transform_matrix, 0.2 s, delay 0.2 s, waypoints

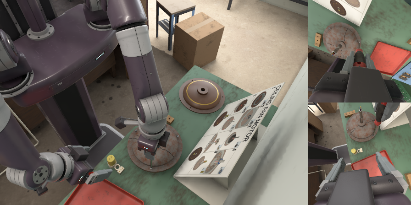R 369 -183 206, 4 58 -82, 100 -7 0, 94. L 474 -46 201, 0 0 -100, 29 -96 0, 33. Base. Camera 676 -288 865, -38 47 -80, 78 63 0
right matrix: 0.056 0.998 0.040 0.369 0.815 -0.069 0.575 -0.183 0.577 0.001 -0.817 0.206; gripper: 0.094
left matrix: 0.958 0.288 0.000 0.474 0.288 -0.958 -0.001 -0.046 0.000 0.001 -1.000 0.201; gripper: 0.033
base: 0.000 0.000 0.000

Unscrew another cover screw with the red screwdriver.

right matrix: 0.054 0.998 0.041 0.369 0.817 -0.068 0.572 -0.183 0.574 0.003 -0.819 0.206
left matrix: 0.596 0.803 0.000 0.473 0.803 -0.596 0.001 -0.042 0.001 0.000 -1.000 0.201; gripper: 0.023
